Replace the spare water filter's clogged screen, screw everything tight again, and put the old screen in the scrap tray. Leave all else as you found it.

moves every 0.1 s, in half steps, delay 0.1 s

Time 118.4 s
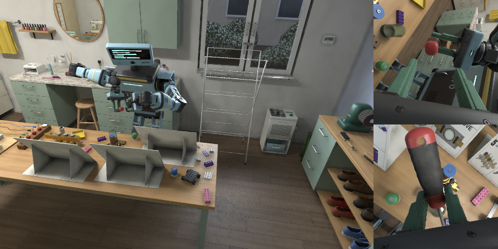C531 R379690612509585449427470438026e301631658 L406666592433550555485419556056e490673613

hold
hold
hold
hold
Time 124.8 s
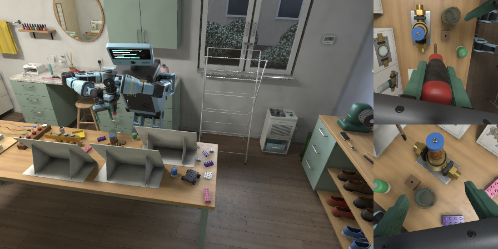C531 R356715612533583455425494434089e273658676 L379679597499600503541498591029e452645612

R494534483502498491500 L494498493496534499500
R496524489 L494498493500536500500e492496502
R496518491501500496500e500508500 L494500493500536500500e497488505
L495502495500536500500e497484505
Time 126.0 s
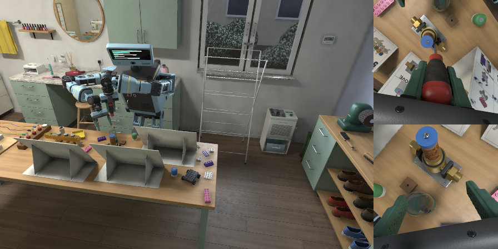C531 R355722608538582457425500434089e272662676 L377680593500600499593500537029e449643613

L494500493500536500500
L497502495500536500500
L497502495500536500500
L497502495500536500500e494498501
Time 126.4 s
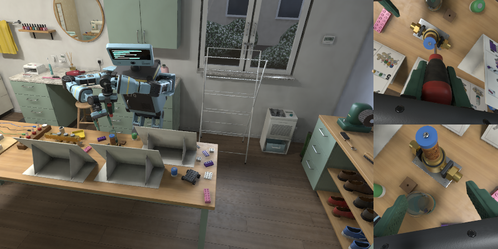C531 R355723608538582457425500434089e272662676 L375680591500600500599500511029e447645613

L495502495500536500500
L494500493500536500500
L494500493500536500500
L495502495500536500500
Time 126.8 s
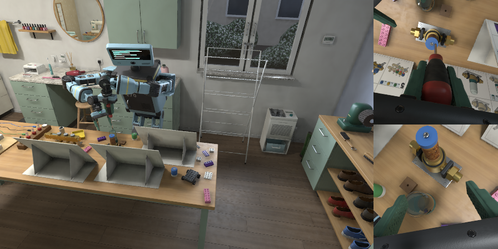C531 R355722608538582457425500434089e272662676 L375681590500600500599500484029e445645613

L495502495500536500500
L495500495500536500500
L495500495500536500500
L495502495500532500500e495496503
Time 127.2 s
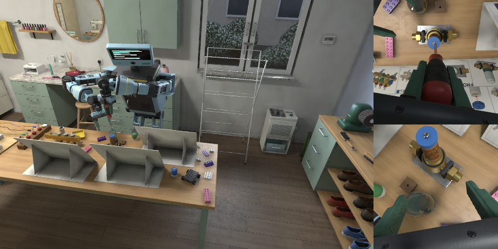C531 R355722608538582457425500434089e272662676 L373681589500600500591500458029e444646614

L497502495500528500500
L497500496498520500500
L500502498500514500500
L500500500500508500500
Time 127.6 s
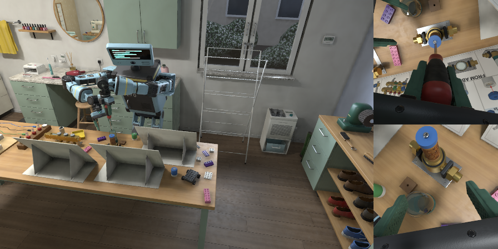C531 R355723608538582457425500434089e272662676 L373682588500600500579500439029e443646614

hold
L500498500
hold
L500500500
L500504500500494500500
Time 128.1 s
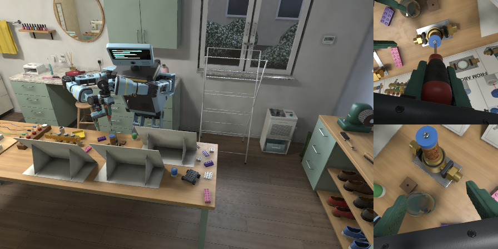C531 R355722608538582457425500434089e272662676 L373681588500600500578500437029e443646614

L500510500500488500500
L498514500500482500500
L498516498500478500500
L498518498500476500500
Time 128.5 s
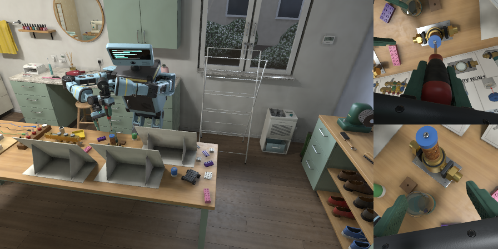C531 R355722608538582457425500434089e272662676 L373683588500600500583500444029e443647614

L498518498500476500500
L498516498500478500500
L498514498500480500500
L500512498500486500500
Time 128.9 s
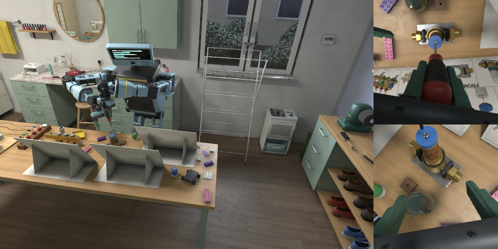C531 R355722608538582457425500434089e272662676 L372687587500600500591500459029e443649613

L500508500500490500500
L500504500
L500500500500498500500
hold
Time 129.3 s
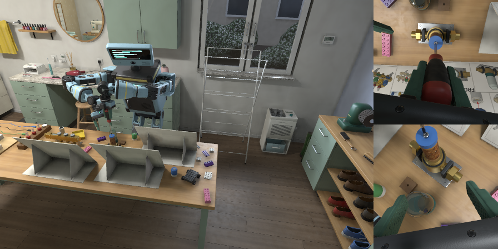C531 R355722608538582457425500434089e272662676 L372689587500600500594500467029e443650613

hold
L500502498
L500504498
L500506498
L502506500
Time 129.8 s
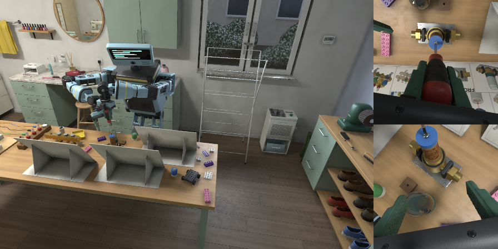C531 R355722608538582457425500434089e272662676 L372690587500600500594500467029e443651613

L502506500
L500506500
L500506500
L500506500
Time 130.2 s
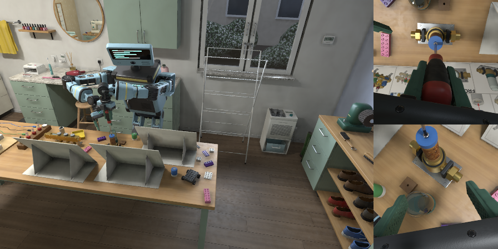C531 R355722608538582457425500434089e272662676 L372691587500600500594500467029e443651613

hold
hold
L500506500500492500500e502496502
L500506500500482500500
L500506500500474500500
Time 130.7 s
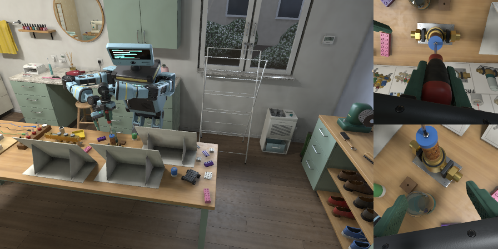C531 R355722608538582457425500434089e273661676 L372691587500600500596500470029e443650613

L500506500500464500500
L500506500500452500500
L500506498500440500500
L500506498500434500500e502496500
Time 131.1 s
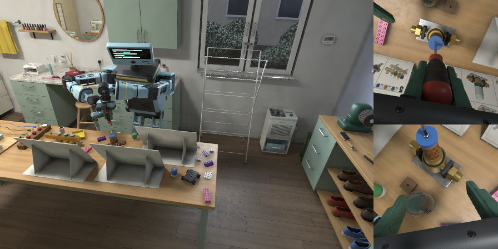C531 R355723608538582457425500434089e273661676 L372691587500600500600500499029e443651613

L500506498500434500500
L500506498500440500500
L500506498500450500500
L500506502498472500500
